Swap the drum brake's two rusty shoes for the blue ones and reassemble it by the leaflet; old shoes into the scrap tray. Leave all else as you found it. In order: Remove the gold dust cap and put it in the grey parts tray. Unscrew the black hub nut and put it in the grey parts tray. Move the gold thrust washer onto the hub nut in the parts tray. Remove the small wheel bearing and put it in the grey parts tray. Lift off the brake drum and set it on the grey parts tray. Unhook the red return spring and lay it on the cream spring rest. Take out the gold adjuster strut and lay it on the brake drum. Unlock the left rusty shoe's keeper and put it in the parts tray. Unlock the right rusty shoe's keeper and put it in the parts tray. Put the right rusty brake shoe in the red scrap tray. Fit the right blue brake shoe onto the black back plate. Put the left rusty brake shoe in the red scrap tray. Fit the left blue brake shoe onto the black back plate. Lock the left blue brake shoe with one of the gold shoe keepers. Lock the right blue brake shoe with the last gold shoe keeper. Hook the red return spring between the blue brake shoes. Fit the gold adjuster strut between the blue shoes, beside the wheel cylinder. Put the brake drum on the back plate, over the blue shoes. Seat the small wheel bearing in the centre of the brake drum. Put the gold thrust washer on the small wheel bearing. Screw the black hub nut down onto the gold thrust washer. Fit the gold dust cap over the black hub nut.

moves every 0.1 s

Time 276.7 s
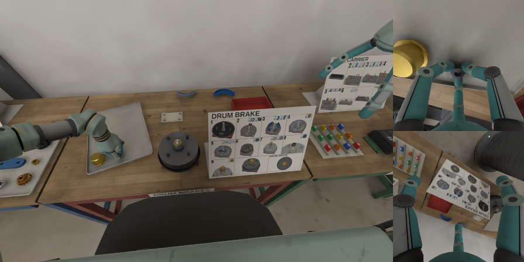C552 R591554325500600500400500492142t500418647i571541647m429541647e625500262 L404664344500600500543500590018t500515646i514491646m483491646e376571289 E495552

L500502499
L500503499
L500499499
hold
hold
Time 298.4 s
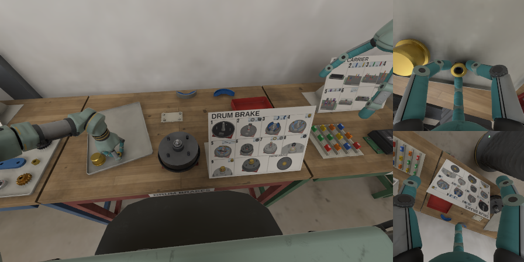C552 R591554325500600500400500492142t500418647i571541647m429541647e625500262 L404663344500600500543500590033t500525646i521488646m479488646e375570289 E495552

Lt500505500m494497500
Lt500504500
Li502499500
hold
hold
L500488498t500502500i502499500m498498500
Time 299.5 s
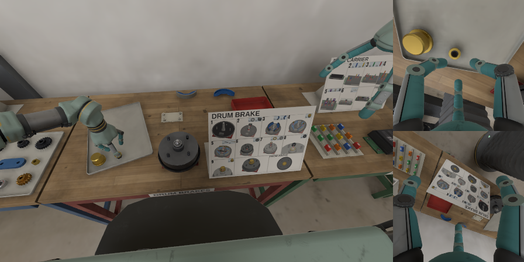C552 R591554325500600500400500492142t500418647i571541647m429541647e625500262 L409646343500600500543500591049t500533646i528484646m472483646e373562288 E495552

L539463499
L544468500
L547471499
L548472497
L548472496
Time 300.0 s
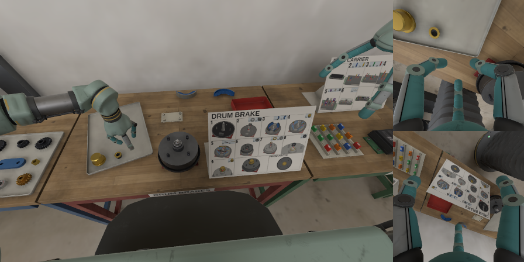C552 R591554325500600500400500492142t500418647i571541647m429541647e625500262 L429633343500600500543500590049t500533646i528484646m472483646e378556295 E495552

L548473496
L549476497
L552482497500501499500
L553488497
L554494498
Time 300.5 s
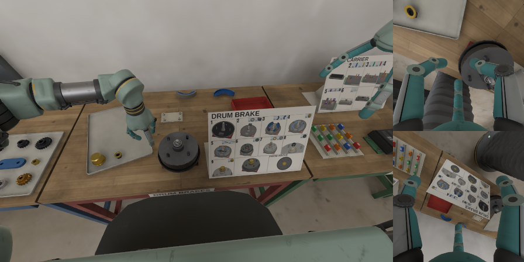C552 R591554324500600500400500492142t500418647i571541647m429541647e625500262 L452625342500600500543500590049t500533646i528484646m472483646e390553305 E495552

L554497499500500500500
L554499499
L552504499
L547510498
L533517498
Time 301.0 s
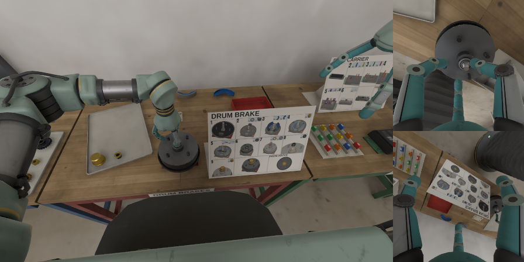C552 R591555324500600500400500492142t500418647i571541647m429541647e625500262 L474627342500600500543500590049t500533646i528484646m472483646e408555315 E495552

L518519498
L506514499
hold
hold
hold
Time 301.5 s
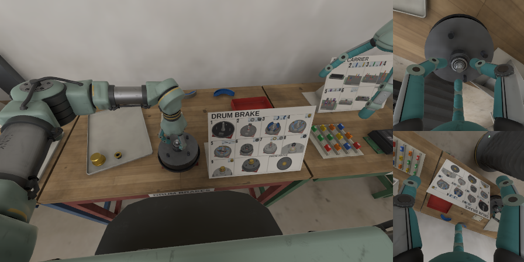C552 R591554324500600500400500492142t500418647i571541647m429541647e625500262 L478632342500600500543500590049t500533646i528484646m472483646e413559317 E495552

hold
L500501499t500498500i499501500m502501500
L499504499t500497499i495503498m504503499
L499506499t500499500i499501500m501501500
L499507499t500496499i494504498m505503498
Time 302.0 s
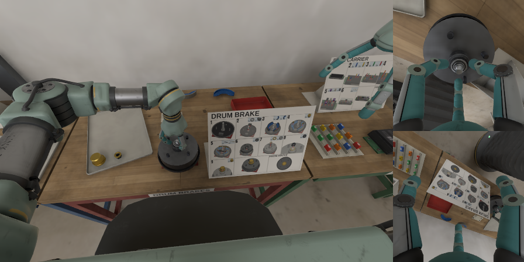C552 R591555324500600500400500492142t500418647i571541647m429541647e625500262 L478633342500600500543500590044t500531646i525485645m474485646e413560317 E495552

L500507499t500502501i501499501m499499501
L500506499t500495499i493504498m507504498
L500504499t500502501i503498501m498499501
L500501499501499500500i503498501m498499501
Lt500503501
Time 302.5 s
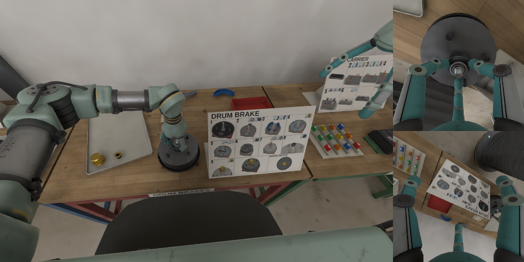C552 R591554324500600500400500492142t500418647i571541647m429541647e625500262 L478636342500600500543500590043t500531646i525485646m475485646e414562317 E495552

hold
L499498499500500500500
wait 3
L499499498t500496500i497502500m503502500
Lt500495500i496502500m504502500
Lt500495500i496502500m504502500
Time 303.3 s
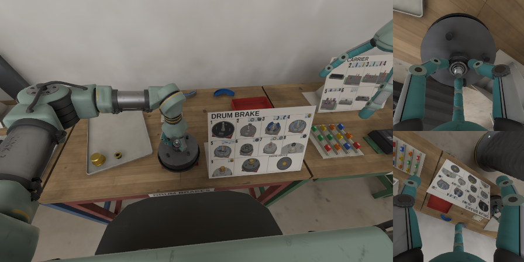C552 R591554324500600500400500492142t500418647i571541647m429541647e625500262 L478636342500600500543500591042t500529647i525485646m475485646e414562317 E495552

Lt500495500i496502500m504502500
L499499499t500495500i496502500m504502500
Lt500501500i501500500m504503500
Lt500501500i501500500m504503500
Lt500493497i493505497m506504497
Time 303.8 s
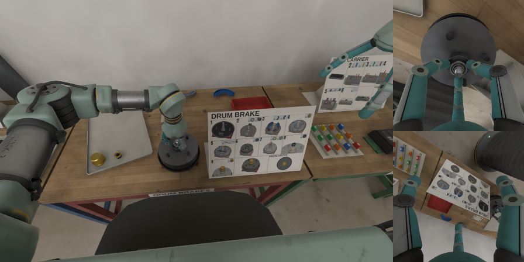C552 R591554324500600500400500492142t500418647i571541647m429541647e625500262 L478636342500600500543500591035t500526647i523487647m480488647e414561317 E495552

Li491505497m506504497
hold
Lt500493498i492505497m505503498
Lt500492498i491506497m507504497
Lt500491497i491507496m508504496
Li490508496m509505496
Lt500490496i489508495m510505495
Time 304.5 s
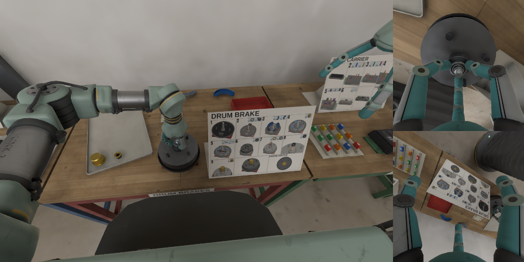C552 R591554324500600500400500492142t500418647i571541647m429541647e625500262 L478636342500600501543500591029t500523646i521487646m482489645e414562317 E495552

Lt500489496i487509494m511506495
Lt500488495i486510493m512506494
Lt500487495m513507494
Lt500486494i485511492m514507493
L499497498i484512492m515508493
L499496498t500485493i482512490m516508492
L499494499t500484493i481513490m517509491
L499494499t500483492i480513489
L499493499t500482492i479514488m518510490
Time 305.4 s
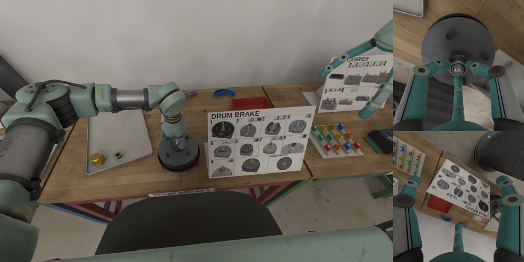C552 R591554324500600500400500492142t500418647i571541647m429541647e625500262 L478634342500600500542500591029t500523646i521488646m483489645e414561317 E495552

L499494498t500482491m519511489
L499494499t500481491i478515487m520511489
L499494499
L499494499
L499494499
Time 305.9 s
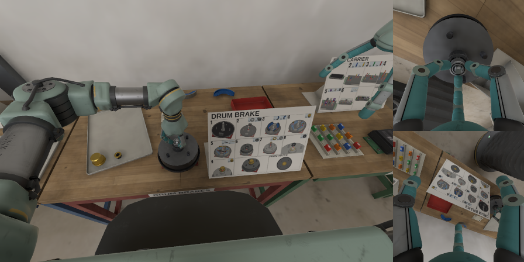C552 R591554324500600500400500492142t500418647i571541647m429541647e625500262 L478632342500600500543500591028t500522646i521488646m483489645e413559317 E495552

L499493498
L499492498t500481491i477513487
L499491500t500491495m517510488
L499492499t500495498i488505494m510506494
L500491499t500494498i488506493
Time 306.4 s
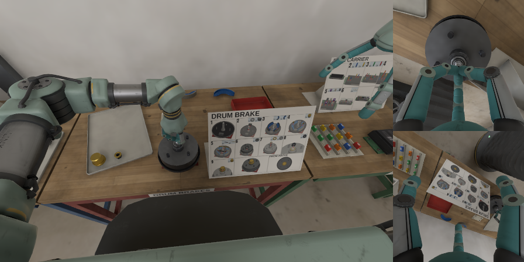C552 R591554324500600500400500492142t500418647i571541647m429541647e625500262 L478629342500600501543500591000t500508640i507497640m495497639e413558317 E495552

L499492498t500494498i490504495
L499499499t500492497i488505494m510506494
Li488506493m511507493
Lt500491496i487506492m512507493
Li487507492
Lt500490495i486507492m513508492
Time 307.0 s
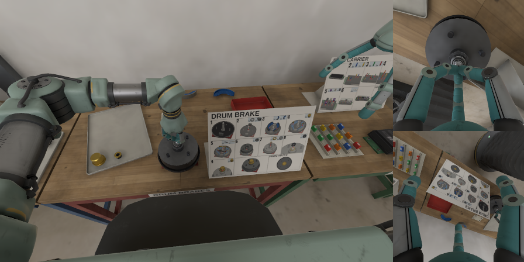C552 R591554324500600500400500492142t500418647i571541647m429541647e625500262 L478629342500600500543500591000t500507642i507497641m495497641e413557317 E495552

Lt500507505i507495506m492496506
Lt500504505i503497505m496498506
Lt500502503i501498503m497499504
Lt500497501i498501501m502501501
Lt500495500i496502500m504503500
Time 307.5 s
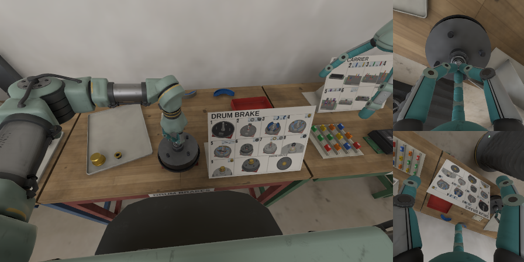C552 R591554324500600500400500492142t500418647i571541647m429541647e625500262 L478629342500600500543500591003t500509647i509495646m492495647e413557317 E495552

Lt500497501i498501501m503501501
Lt500510504i510494505m490494505
L499499498t500538507i530483507m472484507
Lt500560503i543475504m453473504
Lt500558496i546474498m453473498
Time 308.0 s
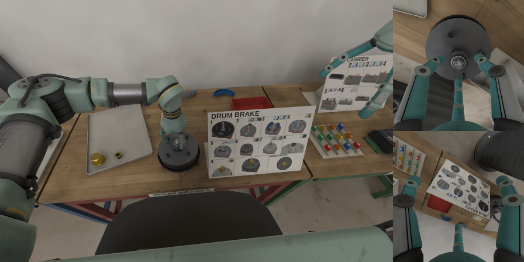C552 R591554324500600500400500492142t500418647i571541647m429541647e625500262 L478629342500600500543500591083t500555654i540477654m459476655e413557317 E495552

Lt500534494i533481495m467481495
Lt500518494i524486493m477487492
Lt500508497m487493495
Lt500505498
hold
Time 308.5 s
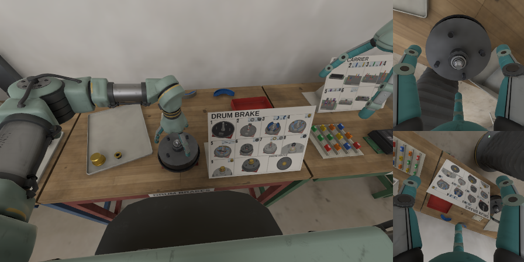C552 R591554324500600500400500492142t500418647i571541647m429541647e625500262 L478629342500600500542500591142t500583647i571459647m429459647e413557317 E495552

L499500499t500487500i494504500m507504500
L499501499i490506500m510506500
L499502499t500488499i490506499m509505499
L499503499t500493499i491505499m508505499
L498504500t500494500i491505500m509505500
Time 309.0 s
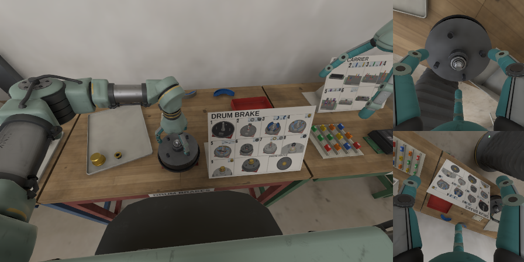C552 R591554324500600500400500492142t500418647i571541647m429541647e625500262 L478630342500600500543500591117t500566646i557467646m442467647e413558317 E495552

L498504500t500495500i489506500m510506500
L498503499t500495500i489506500m510506500
Lt500494500i490506500m510505500
Lt500493500i490506500m510506500
Lt500492500i490506497m510506498
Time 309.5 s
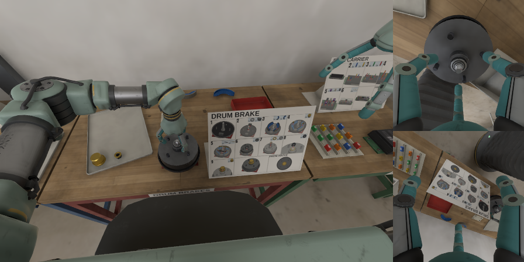C552 R591554324500600500400500492142t500418647i571541647m429541647e625500262 L478632342500600500543500591087t500557647i542476647m457475647e413559317 E495552

Lt500491500i490506493m510506494
Lt500491500i489506489m510506490
Lt500492500i490506489m511506488
Lt500488493i496502494m504502494
Lt500488490i497502497m504502496
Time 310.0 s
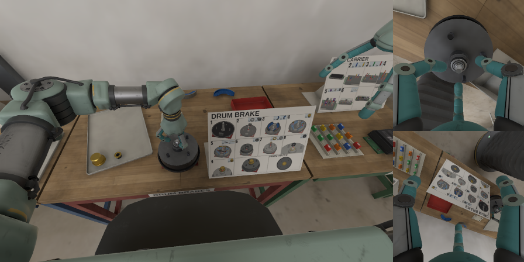C552 R591554324500600500400500492142t500418647i571541647m429541647e625500262 L478632342500600500543500591054t500541643i528484634m472484634e413559317 E495552

Lt500488488
Lt500491495i498501498
Lt500495502i492505496m508505496
Lt500502502i499500500m501500499
Lt500500496i501499501
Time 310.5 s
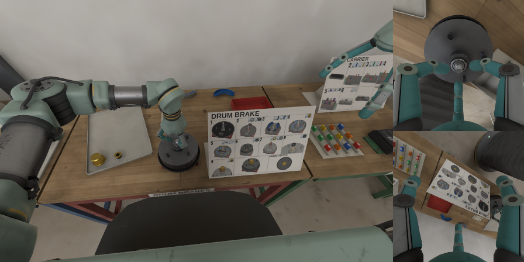C552 R591554324500600500400500492142t500418647i571541647m429541647e625500262 L478632342500600500542500591041t500532637i523486632m476486631e413559317 E495552

L499500499t500498495i502499502m498499502
L499502499t500498497m500500501
L500505498t500498499i494504498m506504498
L500506498500501500500i500500499m501500500
L500506498i501499500m499500500
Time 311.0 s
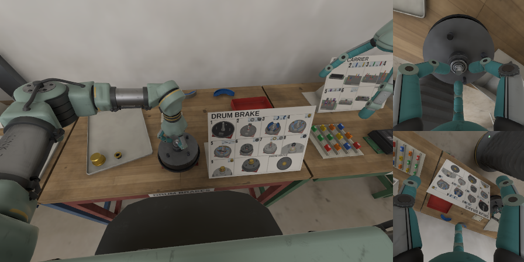C552 R591554324500600500400500492142t500418647i571541647m429541647e625500262 L478634342500600500543500590038t500529633i523487632m478487632e413560317 E495552

L499506498
L499506498
L499504498
hold
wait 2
L500499499499500500500
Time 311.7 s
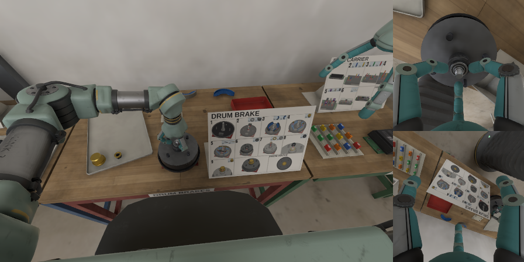C552 R591554324500600500400500492142t500418647i571541647m429541647e625500262 L478636342500600500543500590041t500529633i524486632m476486632e414562317 E495552

L499500499
L499501499
hold
L499501499
L499501499
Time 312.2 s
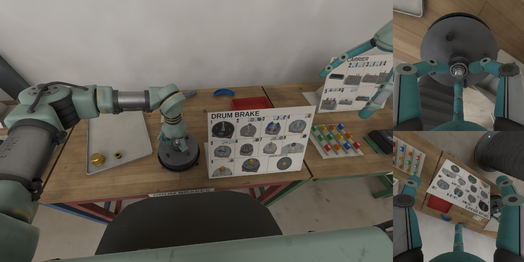C552 R591554324500600500400500492142t500418647i571541647m429541647e625500262 L478637342500600499543501590041t500529633i524486632m476486632e414562317 E495552

L499502498
hold
L499501498
L499501499
L498501499
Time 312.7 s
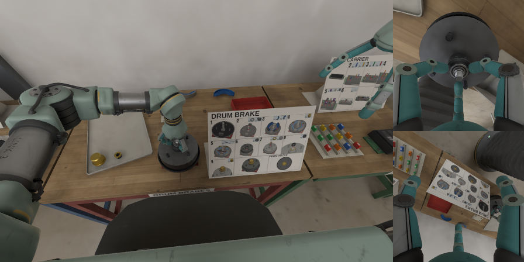C552 R591554324500600500400500492142t500418647i571541647m429541647e625500262 L478638342500600499543501590041t500529633i524486632m475486632e414563317 E495552

L499501499
L499501499
L499502499
L499502499
hold
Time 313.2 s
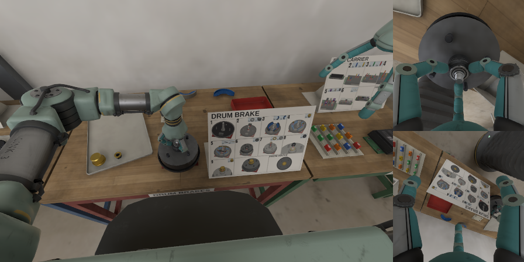C552 R591554324500600500400500492142t500418647i571541647m429541647e625500262 L478639342500600499543501590041t500529633i524486632m476486632e414563316 E495552

L499501499
L499501498
L499502498
L499499499
hold
Lm500499501
hold
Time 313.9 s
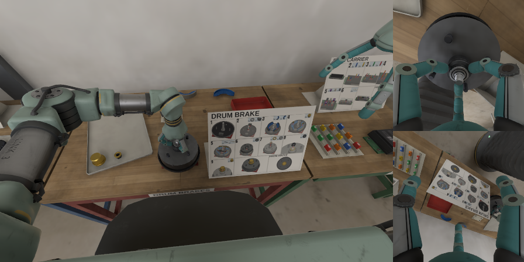C552 R591554324500600500400500492142t500418647i571541647m429541647e625500262 L478639342500600499543501590041t500529632i524486632m476486632e414564316 E495552

L499499498
L499499498
Lt500496500i498502500m503502500
Lt500495500i496503500m504502500
L499498499t500495500m504502500
Lt500501500i496502500m504502500
Li496502500m504503500
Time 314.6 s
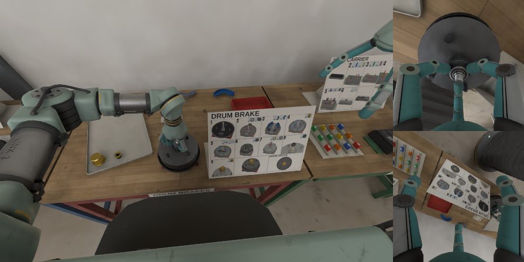C552 R591554324500600500400500492142t500418647i571541647m429541647e625500262 L478639342500600499543501590033t500525633i521488633m479488633e414564316 E495552

Lt500499499i498501499m502502499
Lt500493497i492504495m508505495
Lt500489494i486507490m514507490
Lt500488494i485509490m516508489
hold
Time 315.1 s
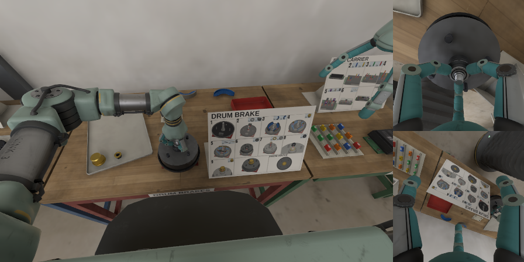C552 R591554324500600500400500492142t500418647i571541647m429541647e625500262 L478639342500600499543501590029t500524632i519489631m481489632e414564316 E495552

Lt500490495
hold
Lt500490494i485508491
hold
hold
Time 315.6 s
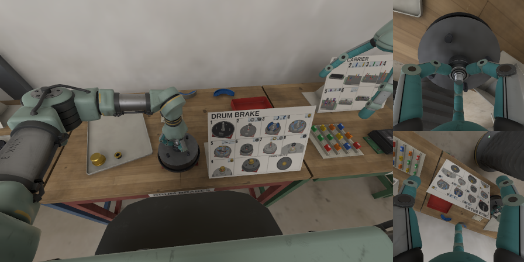C552 R591554324500600500400500492142t500418647i571541647m429541647e625500262 L478639342500600499543501590029t500524632i519489631m481489632e414564316 E495552

hold
hold
L499498499
L499497499
L499496499
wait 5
L499498498
L499497498
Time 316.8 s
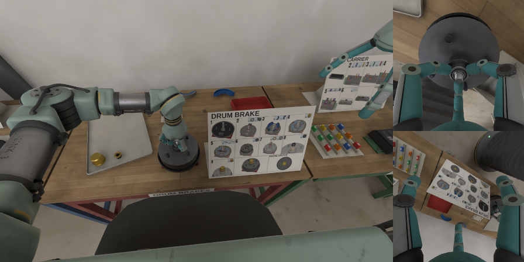C552 R591554324500600500400500492142t500418647i571541647m429541647e625500262 L478638342500600499543501590029t500524632i519489631m481489632e414563317 E495552

L499496498
L499496499
L499495499
L499495499m515507491
hold
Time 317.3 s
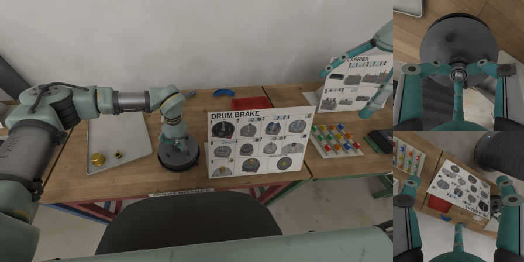C552 R591554324500600500400500492142t500418647i571541647m429541647e625500262 L478637342500600499543501590029t500524632i519489632m481489632e414562317 E495552

L498497499
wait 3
L499497499
L499496499
hold
L498495498
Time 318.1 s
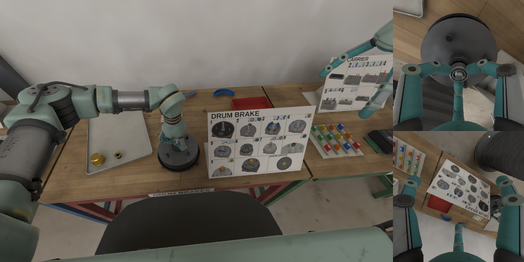C552 R591554324500600500400500492142t500418647i571541647m429541647e625500262 L478636342500600499543501590029t500524632i519489632m481489632e414562317 E495552

L498495498
hold
hold
hold
hold
L498497499
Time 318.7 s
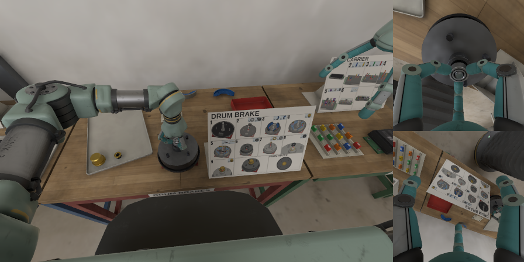C552 R591555324500600500400500492142t500418647i571541647m429541647e625500262 L477636342500600499543501590029t500524632i519489632m481489632e413561316 E495552

L499496499
L498496498
L498496498
L499496498
L499496498
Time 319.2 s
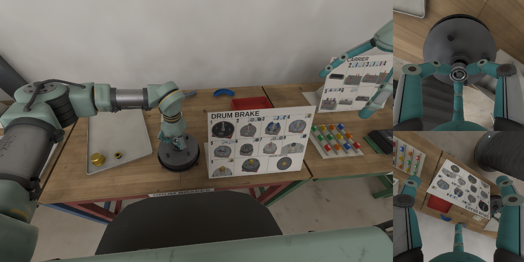C552 R591554324500600500400500492142t500418647i571541647m429541647e625500262 L477634342500600499543501590029t500524632i519489632m481489632e413560317 E495552

hold
hold
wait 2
L500497499
L499495499
L500493499
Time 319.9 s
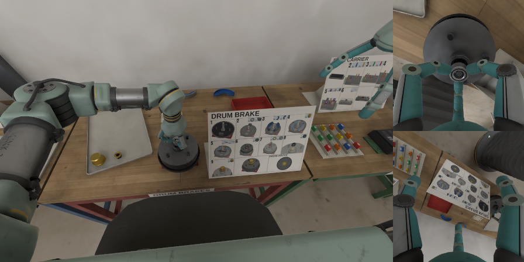C552 R591554324500600500400500492142t500418647i571541647m429541647e625500262 L478634342500600499543501590029t500524632i519489632m481489632e413560317 E495552

L499493499
L500492499
L499492499
L499492499
L499493498
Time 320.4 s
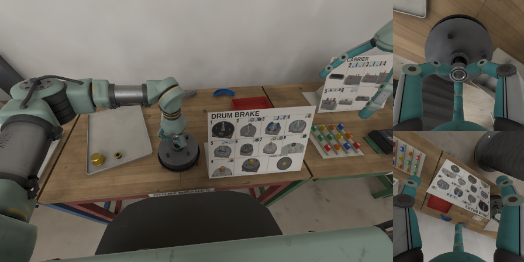C552 R591554324500600500400500492142t500418647i571541647m429541647e625500262 L478631342500600499543501590029t500524632i519489632m481489632e413558317 E495552

L499494498
L499494498t500489493i485507491m515506491
L499495499
hold
hold
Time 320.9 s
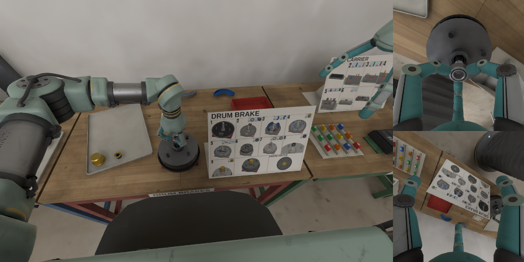C552 R591554324500600500400500492142t500418647i571541647m429541647e625500262 L478629342500600499543501590029t500523631i519488632m481489632e413557317 E495552

hold
L493495501
L486491503
L475491505
L467495506
L462500507
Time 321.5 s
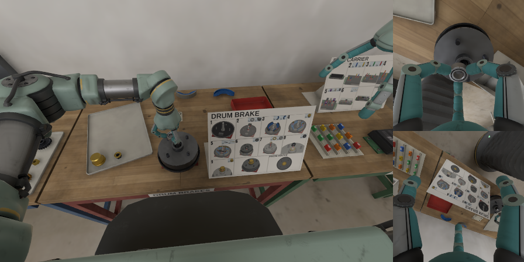C552 R591555324500600500400500492142t500418647i571541647m429541647e625500262 L471627344500600499543501590029t500523631i519488632m481489632e408555315 E495552

L461503508
L462505508
L462506508
L463507508501499500500
L463508507
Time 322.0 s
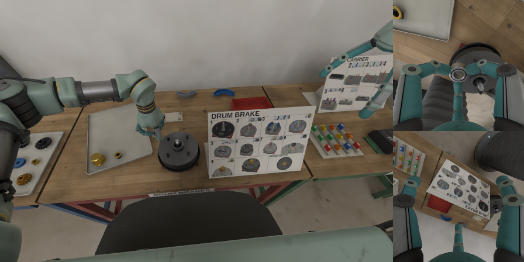C552 R591554324500600500400500492142t500418647i571541647m429541647e625500262 L454629348500600500543500590029t500523631i519488632m481488632e397555310 E495552

L463509507
L464511508
L465513508
L465515508
L467518508
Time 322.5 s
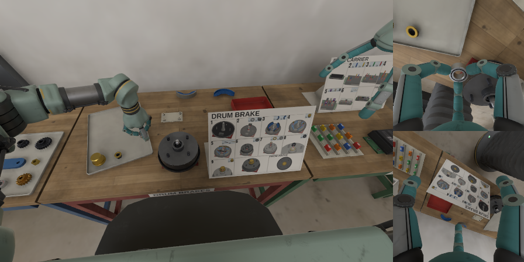C552 R591554324500600500400500492142t500418647i571541647m429541647e625500262 L439635352500600500542500591029t500523631i519488632m481488632e390557305 E495552

L468520508
L471523508
L473526507
L477530505
L481532504t500491495i487506492m513506493
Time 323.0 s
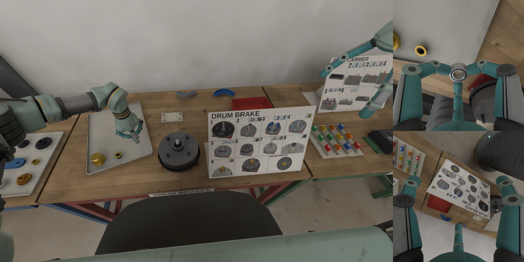C552 R591554324500600500400500492142t500418647i571541647m429541647e625500262 L427646356500600500542500591029t500523631i519488632m481488632e388563302 E495552

L487534502t500493496i489505494m510504495
L492534501
L496529500501500500500m511505494
L499521499i490505494
L500511498
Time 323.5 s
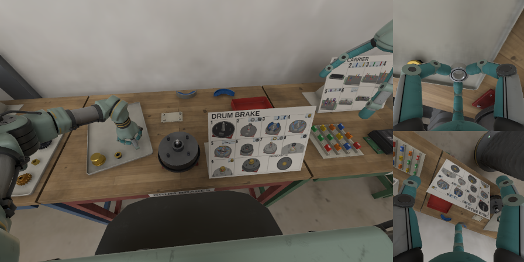C552 R591554324500600500400500492142t500418647i571541647m429541647e625500262 L423660357500600500542500591029t500523631i519488632m481488632e390572302 E495552

L500504498
hold
hold
L500499499
L500500499
L500501500
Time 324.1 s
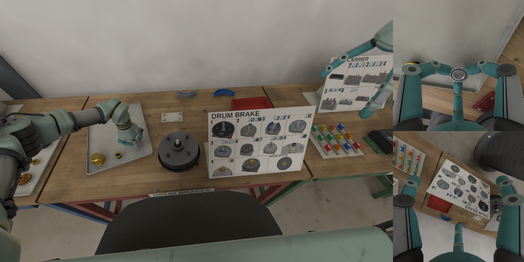C552 R591554324500600500400500492142t500418647i571541647m429541647e625500262 L423662357500600500542500591029t500523631i519488632m481488632e390573302 E495552

L499501500
L500501500
L500501499
L500501498
L499501498
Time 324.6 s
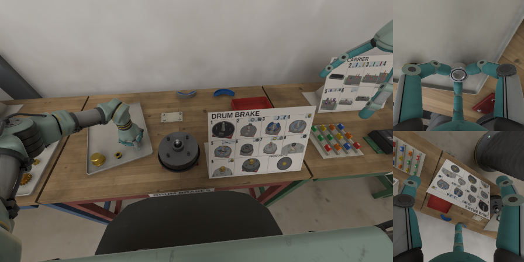C552 R591554324500600500400500492142t500418647i571541647m429541647e625500262 L423663357500600500542500591029t500523631i519488632m481488632e391574302 E495552

L500501498
L499501499
L500502499
L499502499
L500502498
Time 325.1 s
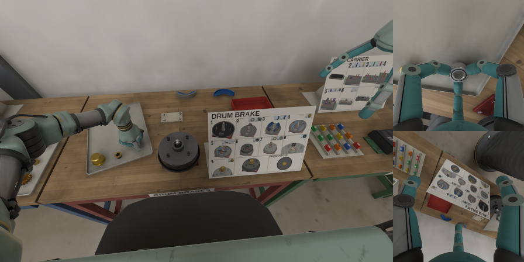C552 R591554324500600500400500492142t500418647i571541647m429541647e625500262 L423665357500600500542500591029t500523631i519488632m481488632e391575302 E495552

hold
L500501498
L500501499
L500501499
L500501499
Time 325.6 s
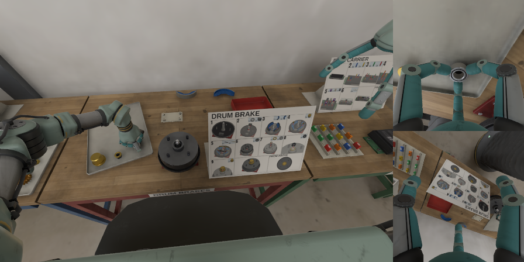C552 R591554324500600500400500492142t500418647i571541647m429541647e625500262 L423666357500600500542500591029t500523631i519488632m481488632e392575302 E495552

L500501499
L500502499
L500502499
L499502499
L499498499i489506494m512505494
